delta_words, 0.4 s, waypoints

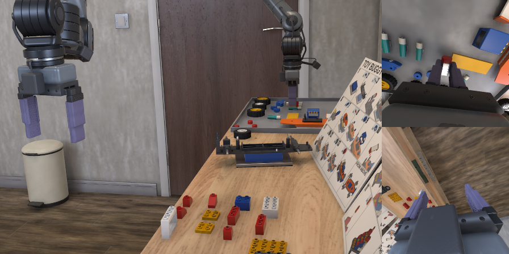R -258 223 859, 0 100 0, -89 0 46, 94. L 357 393 1795, 0 100 0, -18 0 -98, 23. Base. Camera 1207, -1 25 97, 100 5 0

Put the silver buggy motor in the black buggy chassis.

R near 1 tipaway 0 L left 53 up 29 near 95 ccw 30 close 10 B500500500
